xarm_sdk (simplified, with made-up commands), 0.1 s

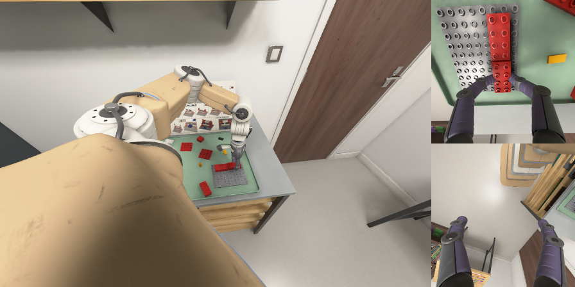R 283 -200 420, 0 0 -100, 0 100 0, 126, tips 0 -74 146, 0 74 147. L 362 375 37, 0 -1 -100, 42 91 -1, 21, tips 0 17 146, 0 -20 147. Base. Head 58 46. Camera 60 69 616, 37 59 -72, 84 -54 0
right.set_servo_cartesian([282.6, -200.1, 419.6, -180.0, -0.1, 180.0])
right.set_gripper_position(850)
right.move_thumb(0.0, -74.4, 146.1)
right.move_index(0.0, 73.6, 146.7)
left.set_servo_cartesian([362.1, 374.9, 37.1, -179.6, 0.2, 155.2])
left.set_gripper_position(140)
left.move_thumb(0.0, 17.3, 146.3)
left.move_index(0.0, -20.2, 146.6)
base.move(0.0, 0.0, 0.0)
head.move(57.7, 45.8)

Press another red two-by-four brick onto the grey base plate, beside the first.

right.set_servo_cartesian([282.5, -200.3, 419.5, -180.0, -0.1, 180.0])
left.set_servo_cartesian([361.5, 374.1, 34.2, -179.6, 0.1, 155.2])
left.set_gripper_position(39)
left.move_thumb(0.0, 6.9, 142.6)
left.move_index(0.0, -4.4, 141.3)
